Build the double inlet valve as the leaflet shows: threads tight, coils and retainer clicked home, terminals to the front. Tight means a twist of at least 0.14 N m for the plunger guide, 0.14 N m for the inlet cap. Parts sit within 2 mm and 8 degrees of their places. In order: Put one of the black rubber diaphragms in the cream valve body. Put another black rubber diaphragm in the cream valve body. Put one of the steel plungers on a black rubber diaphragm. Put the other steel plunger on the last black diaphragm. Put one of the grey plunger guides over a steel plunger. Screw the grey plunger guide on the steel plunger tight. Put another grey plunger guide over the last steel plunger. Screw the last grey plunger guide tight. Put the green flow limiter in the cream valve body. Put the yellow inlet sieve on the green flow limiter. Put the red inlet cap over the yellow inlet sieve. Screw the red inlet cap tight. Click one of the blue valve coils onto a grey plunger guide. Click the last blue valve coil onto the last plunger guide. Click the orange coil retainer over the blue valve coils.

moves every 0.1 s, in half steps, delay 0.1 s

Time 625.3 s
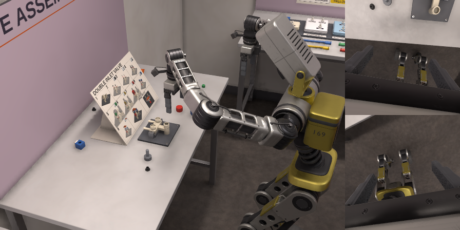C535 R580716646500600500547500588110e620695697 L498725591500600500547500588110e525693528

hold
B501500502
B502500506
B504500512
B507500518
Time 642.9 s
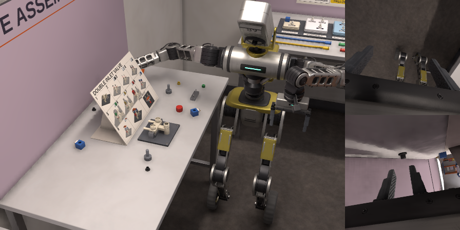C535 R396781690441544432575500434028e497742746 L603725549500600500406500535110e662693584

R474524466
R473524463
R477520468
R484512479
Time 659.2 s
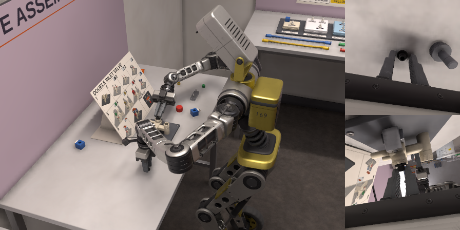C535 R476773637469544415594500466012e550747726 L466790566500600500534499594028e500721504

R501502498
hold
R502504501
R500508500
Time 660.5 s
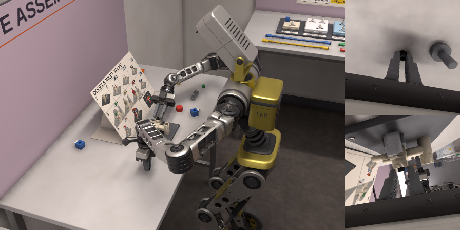C535 R476774637469543415594500466023e551748726 L466790566500600501533499594012e500721504

hold
R501494503
R502484504503498499500 L500498500
R512478512508490498500 L500492500
R527482530515482495500 L500484504
R541490552525470494500 L501466517
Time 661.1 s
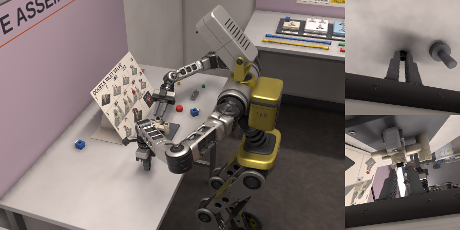C535 R477772638472546416595500469023e550746727 L466789566500600501533499594012e500721503

R558502571534458494500 L504442537
R570508586544450496500 L506428561e463470536
R578510600549442499500e507446516 L506424585
R580510608551438504500 L505438601
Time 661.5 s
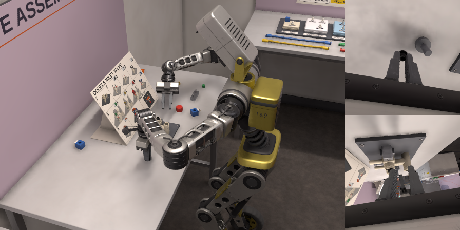C535 R488771652497567425600501497023e552738730 L467778574500600501534499594012e496717508

R578510611552438510500 L507462613
R577510610551438516500 L510482620
R575506609550438522500 L512492621
R570504606546440525500 L512498614
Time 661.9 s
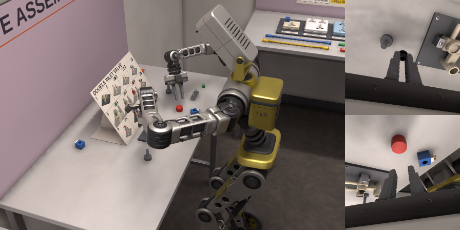C535 R505773676517590460591501542023e558728735 L468769598500600500533500594012e482710527

R560504598539444528500 L506500599
R549512582531452526500 L504508576
R537526564523464520500 L503520553
R523530539512476514500 L501524533
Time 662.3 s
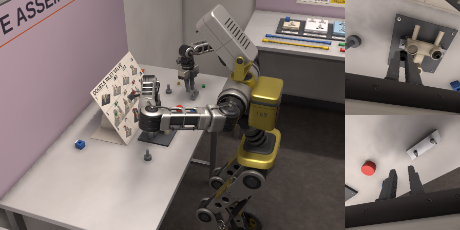C535 R518774697507600493566500575023e575725739 L470769620501600500533500594012e474710548

R512524519505488508500 L501522514
R505516508503496502500 L499514502
L498506499
R500502500500500500500
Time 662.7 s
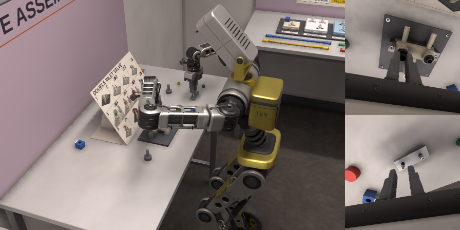C535 R522780703500600500557500582023e583725740 L471773624500600500533499594012e473712552

hold
hold
R500508500 L501502498499500502500
R500518500 L501504498
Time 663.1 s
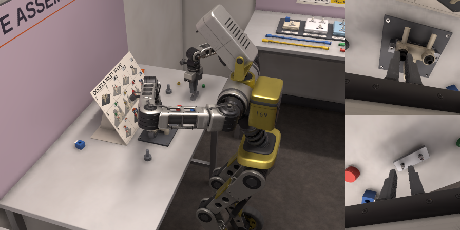C535 R522780703500600500557500582023e584726740 L470774624500600500533500594012e473712552

R502526501 L503504499
R502530501 L501504498
R500526500 L500504500
R500518500
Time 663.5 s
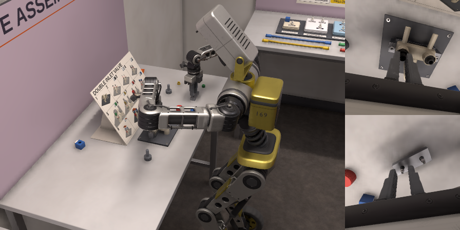C535 R522785703500600500557500582023e584727740 L471774624499600500533500594012e473712552

L499502502
hold
L500502500
L501504498
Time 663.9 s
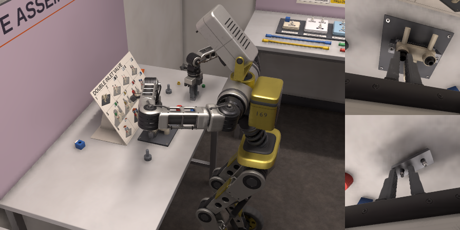C535 R522788703500600500557500582023e584728740 L471775624499600500533500594012e473712552

hold
L500504500
L500506500
L500506500
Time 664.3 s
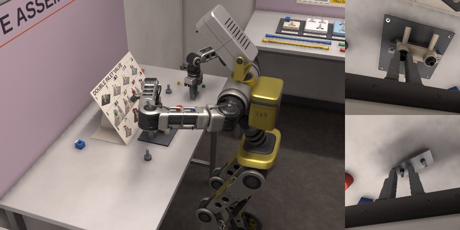C535 R522787703500600500557500582023e584728740 L471776624499600500533500594012e473713552

L500504500
hold
hold
R500502500500500500477 L500502500500500500514
L500502500500500500511
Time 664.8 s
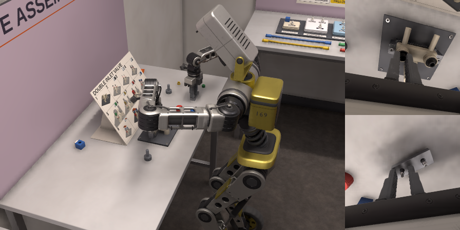C535 R522787703500600500557500582023e584728740 L471776624499600500533500594012e473713552

R500500500
hold
hold
hold
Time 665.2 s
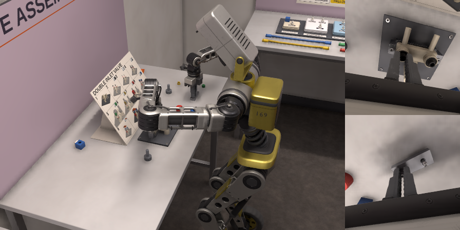C535 R522788703500600500557500582007e584728740 L471776624499600500533500594017e473713552

hold
hold
R499494502 L501494498
R499482502 L500484496e503484495
R496462495e496484502 L502464485
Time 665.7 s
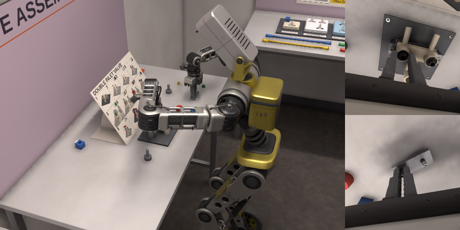C535 R522787703500600500557500582007e584727740 L471776624500600500533500594023e473713552

R489438484 L503442467
R477424463500496500500 L505426445
R465422445500494500500 L507416421
R453436426500492500500 L509408403
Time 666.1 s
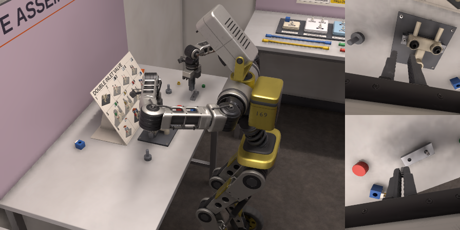C535 R518773698500600500556500583007e579724740 L472762614499600500533500594023e476707544

R442460410500492500500e383484470 L511408391
R435480399500492500500 L513410384498502499500
R432492395500490500500 L512410382
R432498395500490500500 L512408389
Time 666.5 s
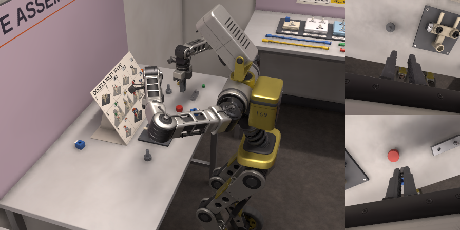C535 R505765678500600501550499586007e555721733 L474742590499600501534500594023e486702523

R434500396499490502500 L511408402
R436500400499490502500e413490423 L509416422e539486465
R438502408499490502500e426488421 L508426444e539466477
R439502411499492502500 L504438463e539452486
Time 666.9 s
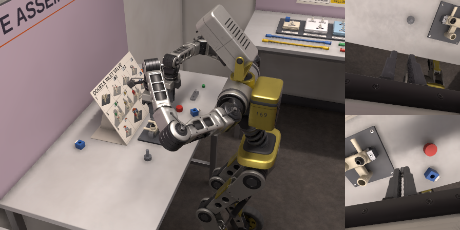C535 R490765653501600501543499590007e528719713 L477721570499600501534500594023e499699509

R434502407499492502500 L501456479e529458494
R433502405499490502500 L501474491e516472500
R440502413499490502500 L499488497
R450506427499492502500
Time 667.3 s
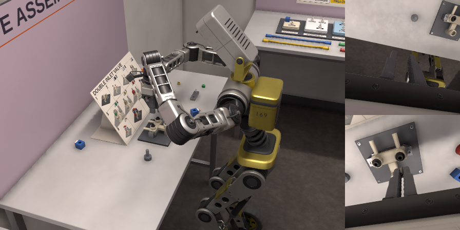C535 R477765632501600501537499593007e516718692 L477715567500600500534500594023e503693508

R464516446
R475524467499498502500
R486524485499498502500
R493518496
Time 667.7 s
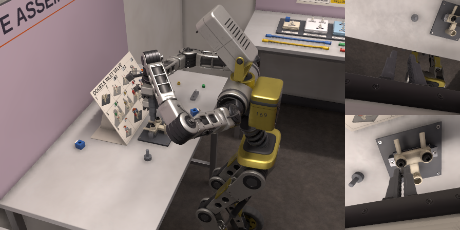C535 R471769624500600501534499594007e513719682 L477714567500600500534500594023e503693508

hold
hold
hold
R502502501
R502504501
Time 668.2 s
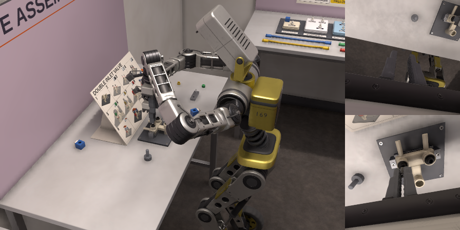C535 R471770624500600500534500594007e513720682 L477714567499600500534500594023e503693508

R499504502
R499504502
hold
R500502500
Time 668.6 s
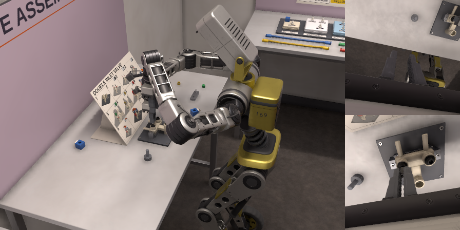C535 R471771624500600500534500594007e513720682 L477714567500600500534500594023e503693509

R500502500
hold
R500502500
R500502500
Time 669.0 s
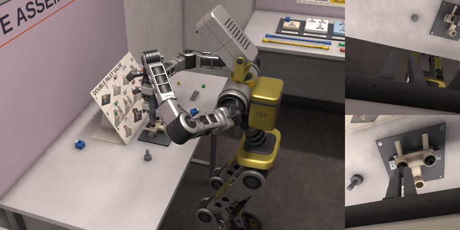C535 R471771624500600500534500594007e513720682 L477714567500600500534500594023e503693508

R500504500
R500504500
R500508500
R500512500
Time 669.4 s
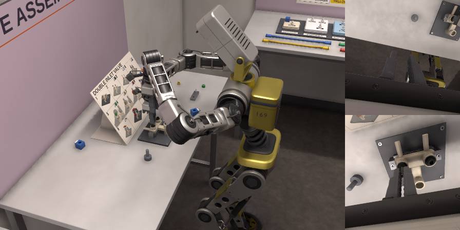C535 R471772624500600500534500594007e513721682 L477714567499600500534500594023e503693508

R500508500
R500504500
hold
hold
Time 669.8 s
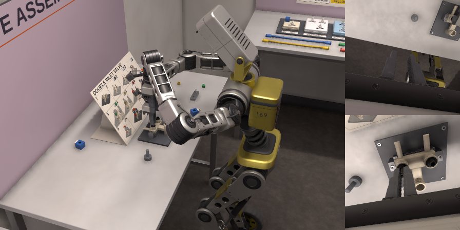C535 R471773624500600500534500594007e513722682 L477714567499600500534500594023e503693508

R500500500
hold
R500500500498500499515
hold
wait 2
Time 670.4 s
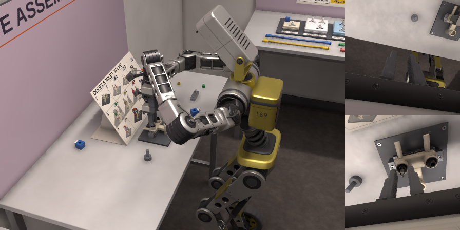C535 R471773624500600500534500594022e513722682 L477714567500600500534500594023e503693508

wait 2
R500498500
R500490500
R502478501
R505464508
R509458517500502500500
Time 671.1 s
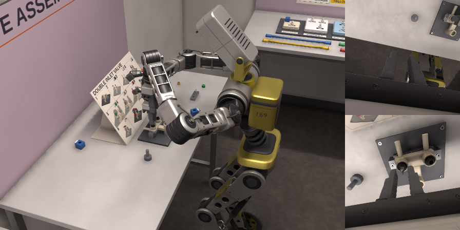C535 R471770624500600500534500594022e513721682 L477714567500600500534500594023e503693508

R520470533500506500500
R531486553500510500500
R544496575500512500500
R554498590500514500500
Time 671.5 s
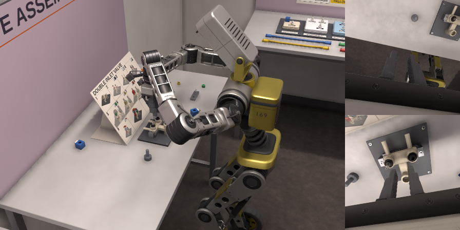C535 R476764633500600500539500592022e516718691 L477715567500600500534500594023e503693508

R561500597500516500500
R565502601501518498500
R565502601501518498500
R564502600501518498500
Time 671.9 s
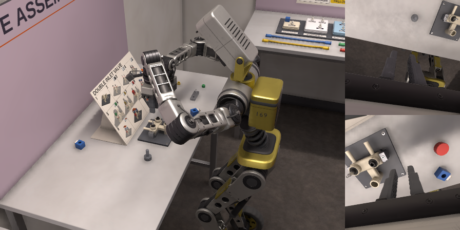C535 R490765655499600500550501586022e528719712 L477714567500600500534500594023e503693508

R565502601501518498500
R565500601499516497500
R564500600499516497500
R563502602501518498500
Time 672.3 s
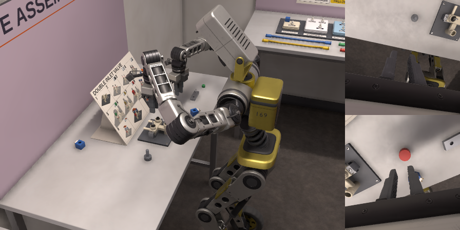C535 R504765677500600499561501579022e548720730 L477714567500600500534500594023e503693508

R563506602500518500500
R563514602500516500500
R560532596501516498500
R551550586501514498500
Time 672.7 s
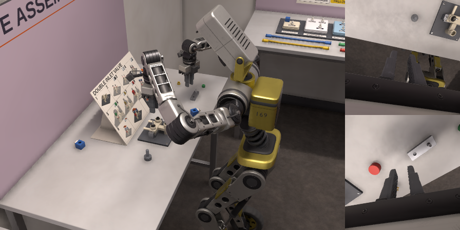C535 R519768702499600499572501569022e580722740 L477714567500600500534500594023e503693508

R541556568501510498500
R529550550501508498500
R516536528
R506522513502502501500
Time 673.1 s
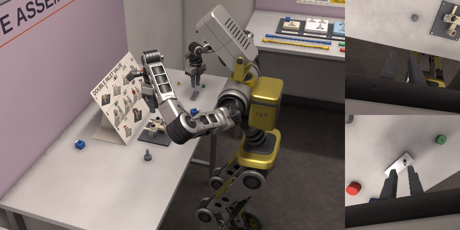C535 R525779713500600499576500565022e592724740 L477714567500600500534500594023e503693508

R502510504
R502504501
hold
hold
R498508499
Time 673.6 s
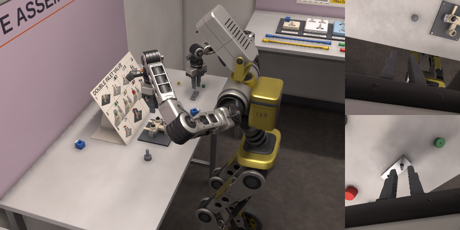C535 R526780714500600500576500565022e593724740 L477714567500600500534500594023e503693508

R498516499
R498526499
R498532499
R500526500
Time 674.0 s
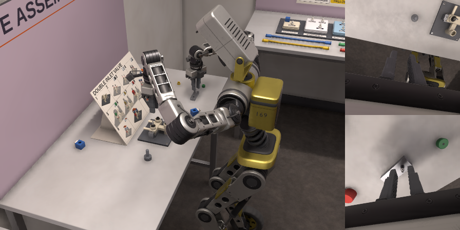C535 R525785714500600500576500565022e593725740 L477714567499600500534500594023e503693508

R500516500500502500500
R500508500
hold
hold
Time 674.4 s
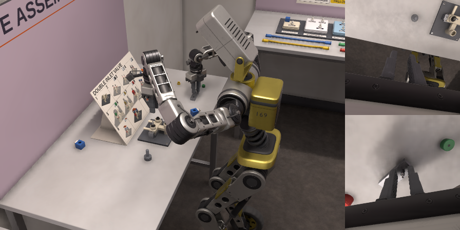C535 R525788714500600500577500564022e592726740 L477714567499600500534500594023e503693508

R500500500500500500478
hold
hold
hold
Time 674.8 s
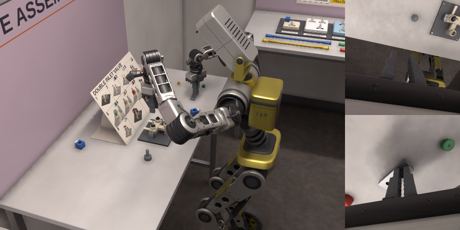C535 R525788714500600500577500564007e592726740 L477714567500600500534500594023e503693508

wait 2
R500496500
R500488500
R499474497500498500500
R493452489
R486434476500496500500
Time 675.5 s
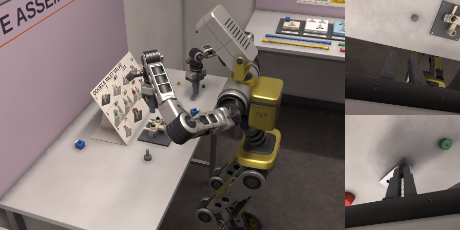C535 R525785713500600500577500564007e592725740 L477714567500600500534500594023e503693508

R473426459500492500500e451482504
R460428442500488500500
R447444425501484498500
R439466411499482497500
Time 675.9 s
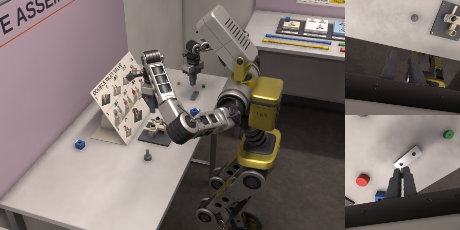C535 R520770705499600500573500569007e582722740 L477714567499600500534500594023e503693509

R434484403500480500500
R435494401499480502500
R435498401499480502500e389494453
R432500402499480502500e397492442
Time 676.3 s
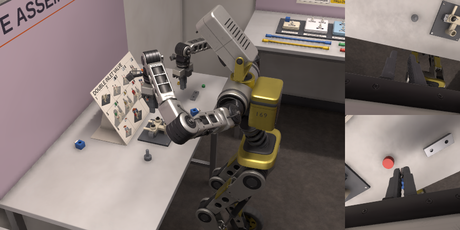C535 R506765684500600500562499579007e556721734 L477714567499600500534500594023e503693509

R432502402499480502500e401494432
R432502402499480502500e408498424
R433500400499480502500e416494418
R435502401499480502500
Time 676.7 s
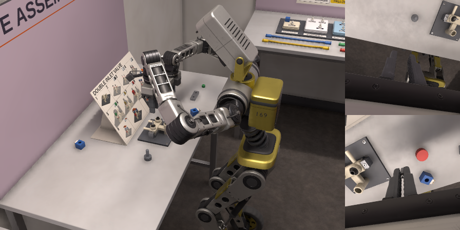C535 R491765662500600500549500587007e534720719 L477714567499600500534500594023e503693509

R441502414499484502500
R451502429500486500500
R463512448499488502500
R475522464499492502500
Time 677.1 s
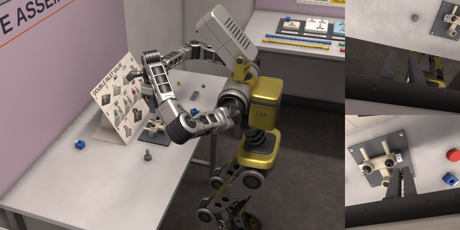C535 R478765641501600500536499593007e519719698 L477714567499600500534500594023e503692508

R487524483
R496518495
R500510500
hold
